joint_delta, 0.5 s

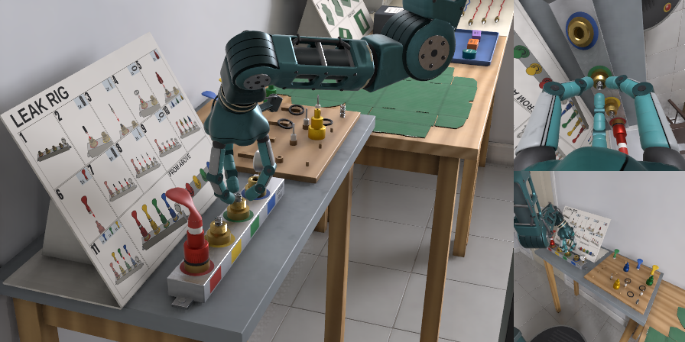R joints -30 10 90 -41 -99 -94, 421 114 62, 0 0 -100, -46 89 0, 23, tips 0 -20 152, 17 10 152, -17 10 152. Torso joints 842. Base. Camera 262 1167 605, 11 -90 -43, -99 -12 0

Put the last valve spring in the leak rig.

R500504534496472475501t500500500i500500500 B500500500
